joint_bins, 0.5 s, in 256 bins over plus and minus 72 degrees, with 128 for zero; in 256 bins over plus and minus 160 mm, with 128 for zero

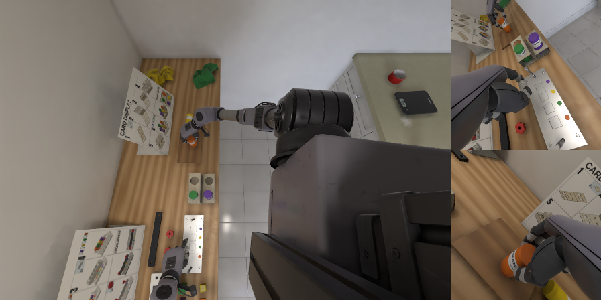R joints -3 31 56 -102 37 109, 415 -410 955, 0 0 -100, 92 38 0, 35, tips 15 22 124, 23 71 125, 5 72 125, -12 41 59, -27 37 54. L joints -11 9 102 -147 83 105, 312 152 1036, -6 20 -98, -25 94 21, 0, tips 33 -78 95, 26 -110 121, 5 -40 64, -11 -37 59, -27 -36 54. Torso joints 768. Base. Camera 167 -53 1854, 5 -34 -94, -99 -14 0

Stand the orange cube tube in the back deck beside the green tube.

115 138 163 112 134 164 53 128 128 128 128 128 128 128 128 128 128 129 126 128 130 125 128 128 128 128 128 128 0 128 128 128 128 128 128 128 128 128 128 128 128 128 128 128 128 128 128 128
